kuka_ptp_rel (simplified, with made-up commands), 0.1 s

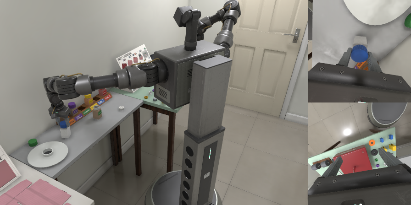R joints -35 130 32 137 -59 14 145, 371 -369 262, 0 0 -100, -31 95 0, 110. L joints 86 76 -103 80 -67 7 46, 443 614 95, 9 -10 -99, 76 65 0, 46. Torso joints 755. Base. Camera -905 927 996, 70 -51 -51, -59 -81 0

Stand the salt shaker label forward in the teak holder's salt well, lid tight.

L: PTP_REL {A1 -0.08, A2 -0.03, A3 -0.02, A4 -0.04, A5 0.09, A6 0.00, A7 -0.01}
L: GRIP(32.9)
